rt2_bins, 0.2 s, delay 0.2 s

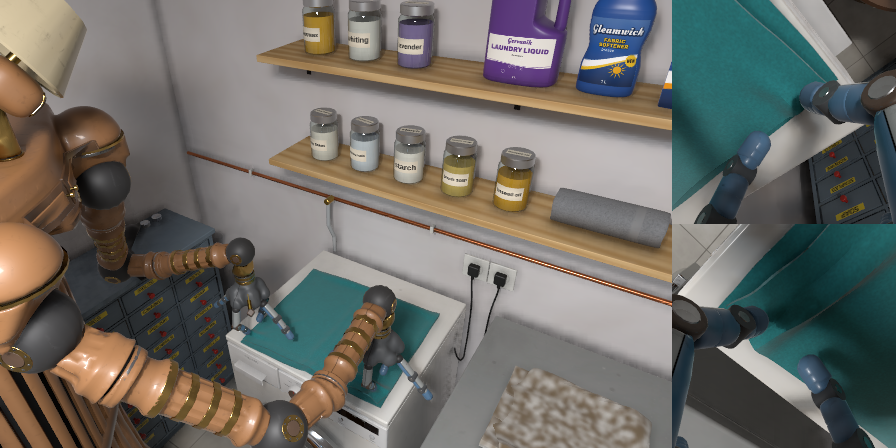R 696 26 902, 0 0 -100, 67 74 0, 40, tips 0 -30 179, 146 0 157, 0 29 178, -146 0 158. L 364 316 903, 0 0 -100, -66 -75 0, 40, tips 0 30 179, 145 0 158, 0 -30 179, -146 0 158. Camera 445 -861 2014, 14 83 -55, 98 -19 -3

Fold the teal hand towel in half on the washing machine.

0 127 128 119 128 128 128 203 128 128 128 128 128 128 128 128 128 128 128 128 128 128 119 128 129 128 202 128 128 128 128 128 128 128 128 128 128 128 128
